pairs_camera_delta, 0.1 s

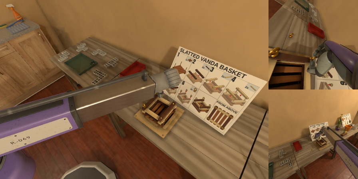R 131 20 785, 15 67 73, -35 -65 67, 6, tips 17 29 104, 18 64 105, 6 36 87, -8 31 78, -18 32 71. Base. Camera 1485, -14 -67 -73

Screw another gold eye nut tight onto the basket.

position x=+0 y=+0 z=+2 rotation rx=-3.6 ry=-18.3 rz=-18.8 grip=-5 thumb thumb_x=+0 thumb_y=+2 thumb_z=+0 index index_x=+1 index_y=-5 index_z=-1 middle middle_x=+0 middle_y=+0 middle_z=+0 ring ring_x=+0 ring_y=+0 ring_z=+0 little little_x=+0 little_y=+0 little_z=+0 | base forward=+0 left=+0 turn_left=+0.0
